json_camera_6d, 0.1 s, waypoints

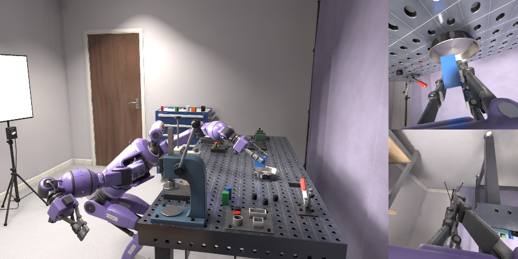R -440 409 1140, 70 67 -26, 48 -17 86, 0. L 388 170 1692, 75 60 -28, 46 -17 87, 29. Camera 609, 0 -98 -20
{"right": {"position": [-0.440, 0.409, 1.140], "rotation": [-0.532, 0.725, 0.439, 0.479, -0.170, 0.861], "gripper": 0.000}, "left": {"position": [0.388, 0.170, 1.692], "rotation": [-0.477, 0.779, 0.407, 0.464, -0.171, 0.869], "gripper": 0.029}}

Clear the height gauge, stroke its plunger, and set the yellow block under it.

{"right": {"position": [-0.440, 0.408, 1.140], "rotation": [-0.534, 0.722, 0.439, 0.481, -0.168, 0.861], "gripper": 0.000}, "left": {"position": [0.413, 0.180, 1.693], "rotation": [-0.471, 0.783, 0.406, 0.464, -0.171, 0.869], "gripper": 0.020}}
